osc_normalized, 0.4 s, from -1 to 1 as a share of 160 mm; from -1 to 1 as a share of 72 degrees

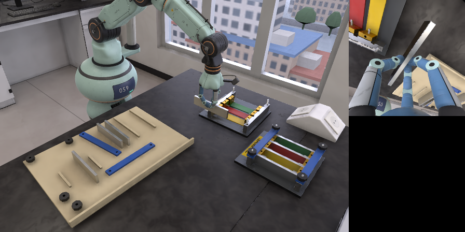R 628 17 138, 0 2 -100, -2 -100 -2, 4, tips 0 -15 146, 6 5 144, -4 5 146. Base. Camera 1128 -770 733, -54 61 -58, 75 66 0

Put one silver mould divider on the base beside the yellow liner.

[0.208, 0.467, -0.026, 0.004, -0.001, 0.015, 0.75, -0.006, -0.006, 0.012, 0.000, 0.000, 0.000, 0.033, 0.012, -0.021, 0.000, 0.000, 0.000]
